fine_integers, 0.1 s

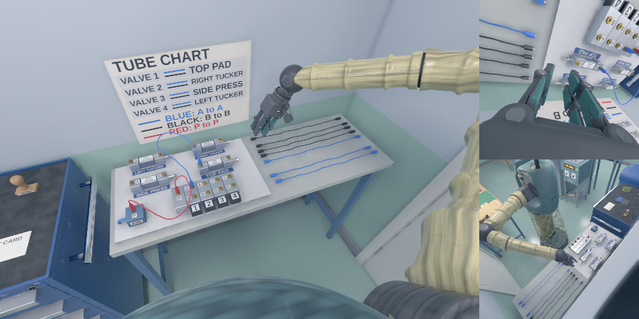R 767 -315 193, 17 37 -91, -8 93 36, 28. Base. Head -18 47. Camera 126 -26 765, 65 -21 -73, -31 -95 0
76664,-31533,19300,-706,29059,5541,2786,0,0,0,-3139,8204

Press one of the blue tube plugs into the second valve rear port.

77692,-32598,19041,3822,29116,6747,2842,4,1,1,-3135,8205
